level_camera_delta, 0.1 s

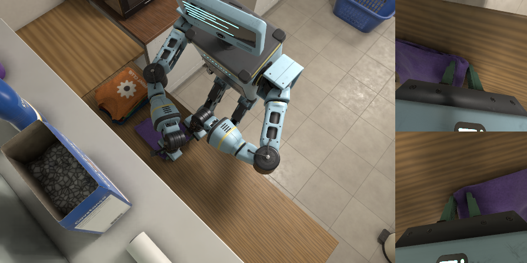R -129 1213 394, -27 96 2, -65 -20 74, 26. L -19 1213 493, -27 96 1, 65 20 -73, 28. Base. Camera 2134, 2 92 39, 100 -2 0

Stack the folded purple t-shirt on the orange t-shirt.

R498502501500500500493 L498500501500500500490
